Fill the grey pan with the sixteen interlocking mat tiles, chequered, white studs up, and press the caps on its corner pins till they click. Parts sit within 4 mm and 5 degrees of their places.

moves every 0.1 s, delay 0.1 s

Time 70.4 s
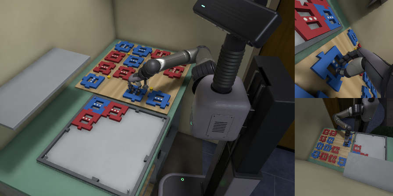C544 R484695471504599511408500539017t511523605i518553605m504552605r491536547e566657494

hold
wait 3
R495501495
hold
hold
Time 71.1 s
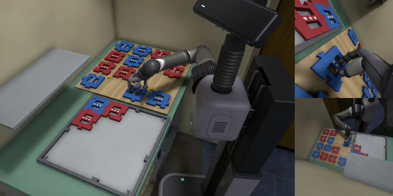C544 R484695471505599511408500539017t511523605i518553605m504552605r491536547e566657494

hold
hold
R497504497
R497506497
R497509496
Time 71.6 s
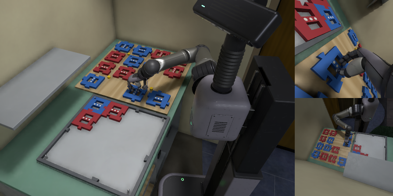C544 R483696471505599511408500539017t511523605i518553605m504552605r491536547e566656494

R496509496
R496509496
R497507497
R497505497
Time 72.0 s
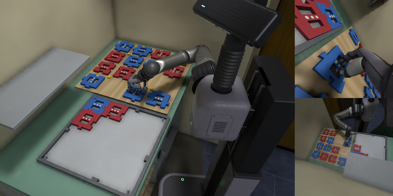C544 R483698471505599511408500539017t511523605i518553605m504552605r491536547e566656494

hold
Rm499500500
hold
hold
Rt501507500i502496500m502496500r501498509
